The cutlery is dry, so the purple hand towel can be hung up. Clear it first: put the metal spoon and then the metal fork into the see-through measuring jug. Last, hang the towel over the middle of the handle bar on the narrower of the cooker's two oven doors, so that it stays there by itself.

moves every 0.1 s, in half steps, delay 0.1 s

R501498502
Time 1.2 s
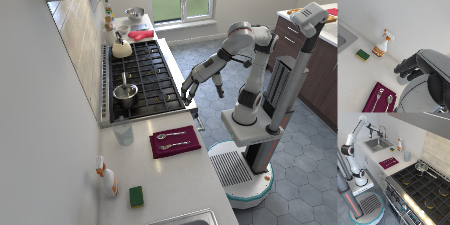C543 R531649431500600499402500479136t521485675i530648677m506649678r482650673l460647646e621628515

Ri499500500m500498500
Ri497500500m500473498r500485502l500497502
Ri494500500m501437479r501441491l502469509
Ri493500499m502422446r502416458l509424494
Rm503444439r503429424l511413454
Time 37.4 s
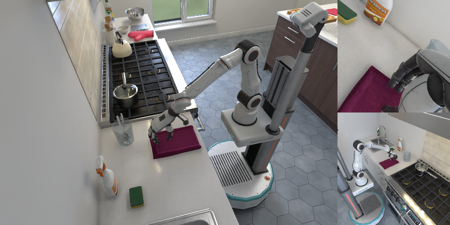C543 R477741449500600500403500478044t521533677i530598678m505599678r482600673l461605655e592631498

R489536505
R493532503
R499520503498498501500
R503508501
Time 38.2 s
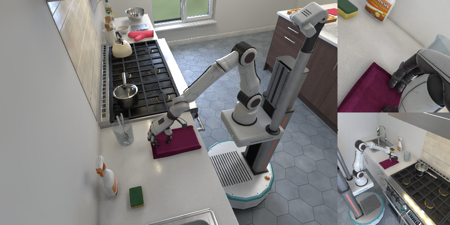C543 R475748449500600499403500477044t521534677i530599678m506599677r482600673l461603655e588633497

Ri500496500
Ri500495500r500495500l500495500
Rt500506500i500493500m500495500r500495500l500495500
R503504503t500506500m500494500r500495500l500495500
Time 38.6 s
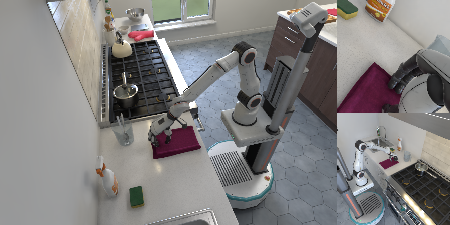C543 R474748449500600499403500477036t521538677i530595678m506595678r482595673l461598655e588633497

Rt500506500i500494500r500495500l500495500
Rt500507499i500493499m500495500r500495500l500495500
Rt500507499i500493499m500495500r500495500l500495500
Rt500508499i500493500m500495500r500495500l500495500
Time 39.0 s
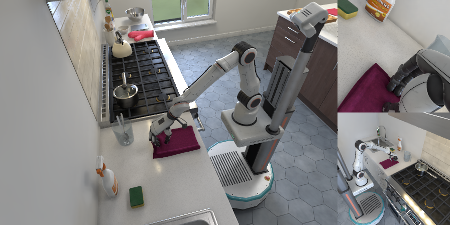C543 R475748449500600499403500477024t521542677i530587678m506588678r482589673l460591655e588633497

Rm500495500r500495500l500494500
R501504502t500501500i500494500m500494500r500495500l501494500
Rt500501499i500492499m500494500r500495500l501494500
Ri500491499m500494499r500494500l500494500
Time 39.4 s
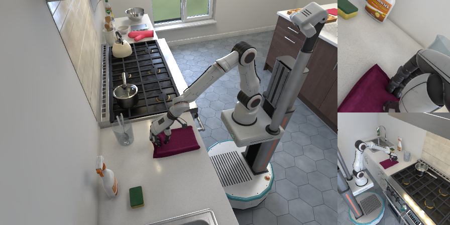C543 R474748449500600499403500477018t521543678i530583679m506583679r482583673l461584655e588633497

Ri500492499m500494499r500494500l500495500
Ri500497499m500494499r500494500l500495500
Rm500494500r500494500l500494500
Rm500494499r500494500
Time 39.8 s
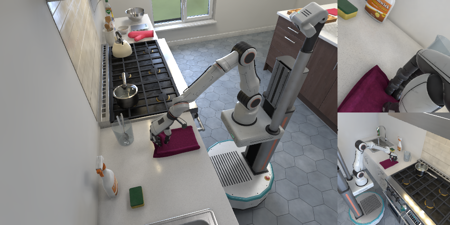C543 R474748449500600499403499477015t521541677i530578679m506578678r482576673l461577655e588633497

Rt501509498i499495498m500498498
Rt502525493i499487495m500494496
Rt504538487i498480492m501491495
Rt505542484i498477491m501489495
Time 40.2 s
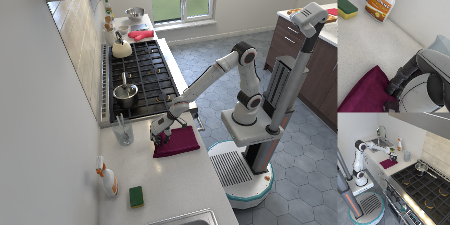C543 R474748449500600499403500477010t521546676i530577678m506576678r482571673l460573655e588633497

Rr500499499
Rt505539484i499477491m500488495
R503504503t505539484i499476490m500487495
Rt505539484i497475490
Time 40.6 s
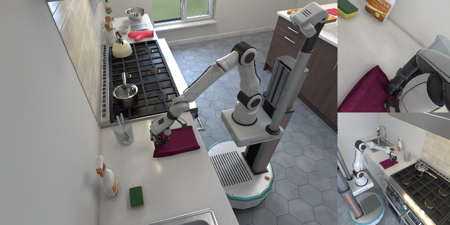C543 R474748449500600499403500477005t522549676i532575679m505575678r482571673l460573655e588633497

Rt504540484m501487495
R501496502500500500500t504541483i490481492
R503484503502500499500m502487494
R506470504t505542483i490480492m502487494
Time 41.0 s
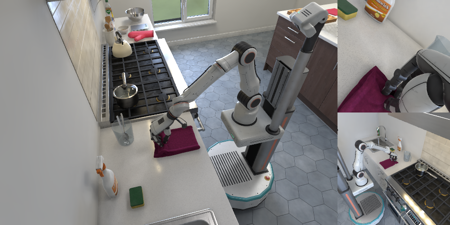C543 R474747449500600499403500477001t521550676i536571678m505574679r482570672l460573655e588633497

R515446504i493477490m502486493
R525426507502502499500m501485493
R536410508t507541483i496475489m501484493
R542404510
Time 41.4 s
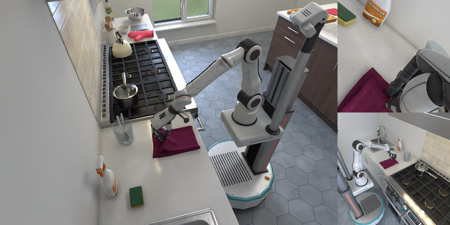C543 R478735450500600500403500478002t517552676i528574679m504575679r482570672l460573655e595631499

R544402511500500500500
R544404511t509541482
R545404509501502497500
R543404510
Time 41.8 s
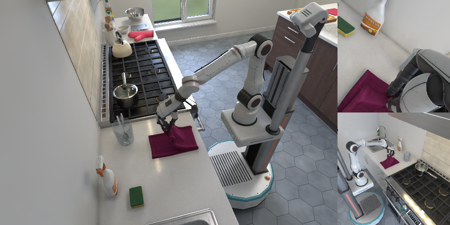C543 R487715453499600500402499478002t517552676i528575679m503575680r482570672l461573655e609628505

R542406510
R539414509m504484492
R531432506
R522450506t509541482
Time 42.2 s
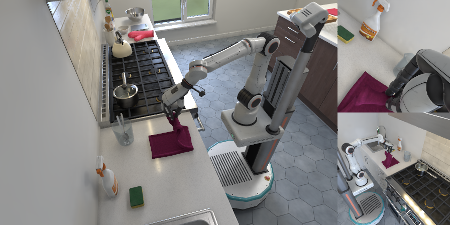C543 R496696454499600500402499479002t517552676i528574679m504575680r482570672l461573655e620628510

R512474503
R503490503499502498500
hold
hold
